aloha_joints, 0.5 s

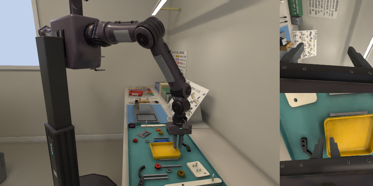R joints 71 93 -128 82 -33 8 34, 214 -608 901, 0 0 -100, -75 66 0, 15. L joints 26 104 -81 119 47 34 -13, 429 303 1241, 71 -71 0, 0 0 100, 110. Torso joints 931. Base. Camera -413 -919 1349, 72 65 -26, 67 -74 2
[0.462, 1.822, -1.417, 2.081, 0.817, 0.592, -0.229, 1.00, 1.235, 1.618, -2.237, 1.424, -0.578, 0.137, 0.595, 0.14, 0.931, 0.000, 0.000, 0.000]

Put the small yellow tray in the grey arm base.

[0.462, 1.822, -1.418, 2.081, 0.819, 0.592, -0.229, 1.00, 1.191, 1.558, -2.276, 1.385, -0.486, 0.158, 0.645, 0.14, 0.931, 0.000, 0.000, 0.000]
